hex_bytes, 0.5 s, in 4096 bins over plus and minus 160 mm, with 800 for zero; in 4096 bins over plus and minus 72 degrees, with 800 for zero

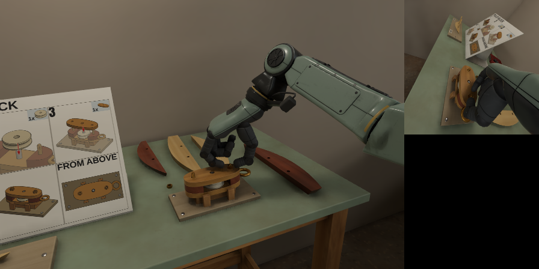R 45 307 567, 0 100 1, -100 0 9, 9, tips 22 37 128, 24 76 130, 8 52 89, -13 49 80. Base. Camera 378, -2 36 93, 100 6 0

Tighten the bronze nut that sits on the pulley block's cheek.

800800800800800800FDE8028348008037A2802800800800800800800800800800
